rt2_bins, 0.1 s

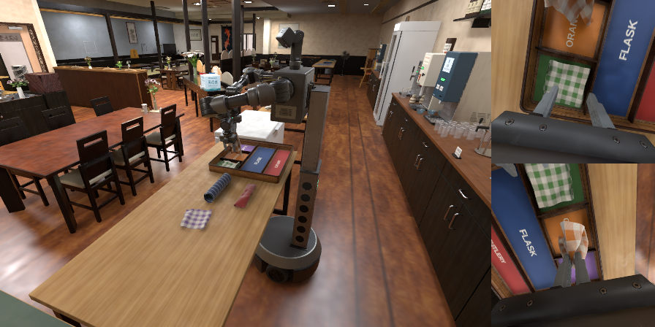R 492 -112 225, 1 0 -100, 100 1 1, 9. L 443 68 150, 0 -22 -98, -100 -1 0, 55. Base. Camera -236 1506 841, 32 -83 -45, -93 -37 0

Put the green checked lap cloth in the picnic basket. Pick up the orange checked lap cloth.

0 128 128 128 128 128 128 240 133 125 137 119 127 128 114 128 128 128
